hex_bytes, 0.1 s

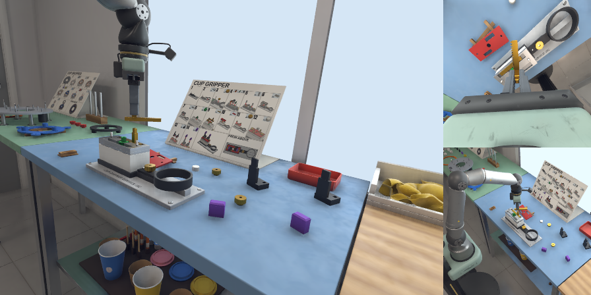R -218 76 614, 0 100 0, 31 0 -95, 9. Base. Camera 246, 2 25 97, 100 -8 0

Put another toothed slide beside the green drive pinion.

7917F28037FF7FF9BCFFA800800800
